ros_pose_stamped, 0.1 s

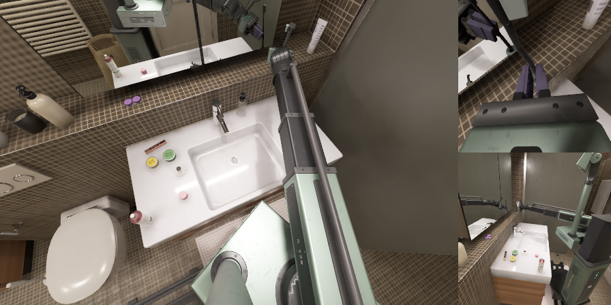R 708 573 1077, 78 49 -39, 53 -85 0, 9. Base. Camera 2 214 1540, 34 32 -88, 69 -73 0
pose: {position: {x: 0.7076, y: 0.5729, z: 1.0768}, orientation: {x: -0.801, y: -0.232, z: -0.530, w: 0.154}}
gripper: {position: 0.0091}
base: {forward: 0.0000, left: 0.0000, turn_left: 0.000}

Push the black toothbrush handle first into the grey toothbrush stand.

pose: {position: {x: 0.7106, y: 0.5755, z: 1.0714}, orientation: {x: -0.807, y: -0.235, z: -0.520, w: 0.149}}
gripper: {position: 0.0001}
base: {forward: -0.0001, left: 0.0001, turn_left: 0.000}
